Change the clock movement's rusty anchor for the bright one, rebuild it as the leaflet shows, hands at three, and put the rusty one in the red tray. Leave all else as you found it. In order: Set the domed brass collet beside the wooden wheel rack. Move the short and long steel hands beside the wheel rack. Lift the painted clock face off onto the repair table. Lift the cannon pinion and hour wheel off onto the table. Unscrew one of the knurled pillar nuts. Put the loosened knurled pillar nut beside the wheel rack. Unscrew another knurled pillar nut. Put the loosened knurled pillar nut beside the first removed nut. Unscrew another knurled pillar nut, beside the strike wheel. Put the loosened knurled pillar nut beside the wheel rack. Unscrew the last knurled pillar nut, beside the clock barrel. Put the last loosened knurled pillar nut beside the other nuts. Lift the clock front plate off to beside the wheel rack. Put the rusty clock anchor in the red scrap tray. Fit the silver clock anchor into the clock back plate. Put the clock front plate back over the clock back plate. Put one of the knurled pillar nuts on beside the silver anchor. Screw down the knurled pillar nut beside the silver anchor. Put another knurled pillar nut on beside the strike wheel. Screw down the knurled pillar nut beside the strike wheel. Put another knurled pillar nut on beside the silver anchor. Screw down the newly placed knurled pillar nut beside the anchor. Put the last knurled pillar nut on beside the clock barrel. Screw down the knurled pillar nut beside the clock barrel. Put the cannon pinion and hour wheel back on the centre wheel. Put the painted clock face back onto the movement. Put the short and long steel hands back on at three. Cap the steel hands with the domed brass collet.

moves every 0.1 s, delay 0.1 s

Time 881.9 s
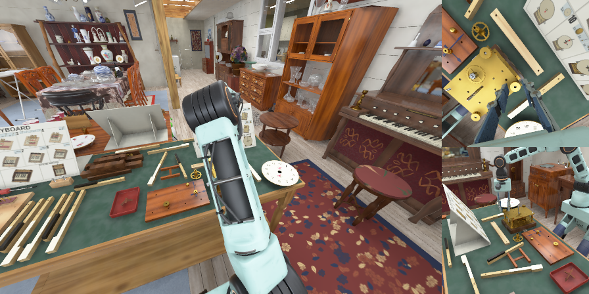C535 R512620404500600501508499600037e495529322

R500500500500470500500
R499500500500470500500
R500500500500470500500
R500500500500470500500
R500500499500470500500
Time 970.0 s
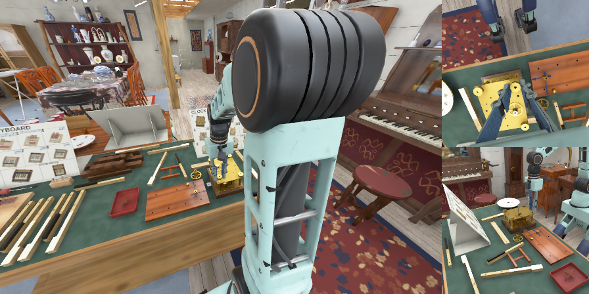C535 R499617363498600499406498465025e515507286

R500501500
R500501500
R500502500
R500502500
hold
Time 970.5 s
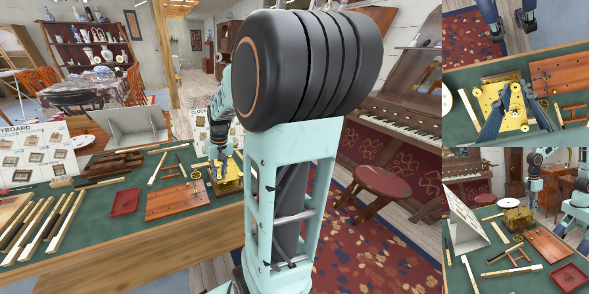C535 R499617363498600499406498465025e515507287

R500501500
R500502500
R500502500
R500501500
R500501500
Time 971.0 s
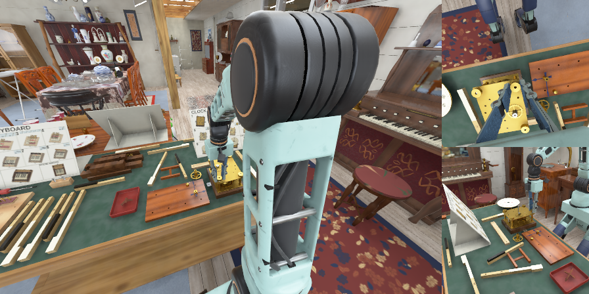C535 R499618363498600499406498465025e515508287

R500502500
hold
R500501500
R500501500
R500502500
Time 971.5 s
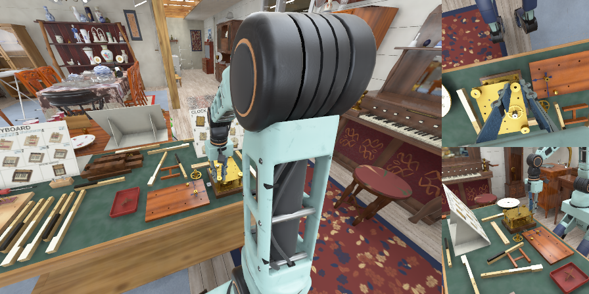C535 R499619363498600499406498465025e514508288

hold
R500501500
R499501500
R500502500
R500500500
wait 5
R499500500
hold
hold
hold
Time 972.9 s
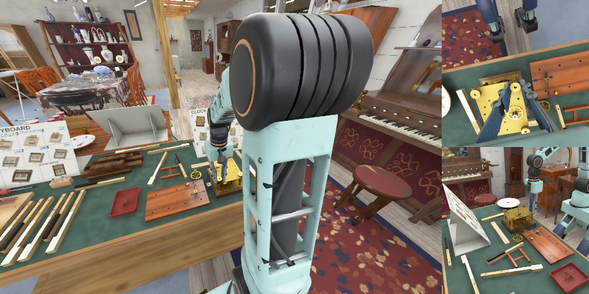C535 R499620363499600499406499465025e514508288

hold
hold
hold
hold
R500500500
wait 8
R500500500500503500500
R500500500500509500500
R500500500500514501500
R500500500500516501500
R500500500500515500500
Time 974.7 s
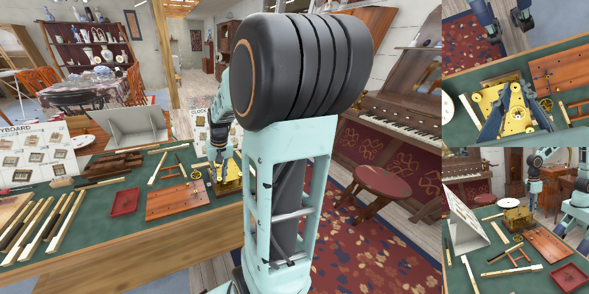C535 R499620363498600500403498477025e514508288

R500500500500515500500
R500500500500515500500
R500500500500515500500
R500500500500515500500
R500500500500515500500
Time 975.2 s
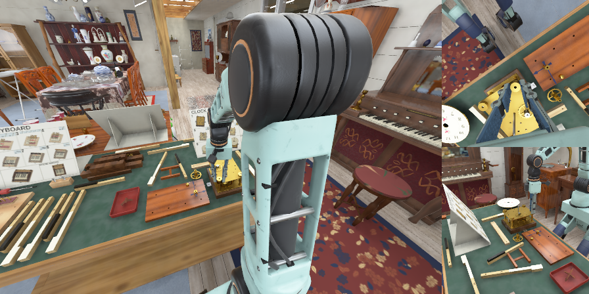C535 R499620363498600500400498506025e514508288

R500500500500515500500
R500500500500515500500
R500500500500515500500
R500500500500515500500
R500500500500515500500
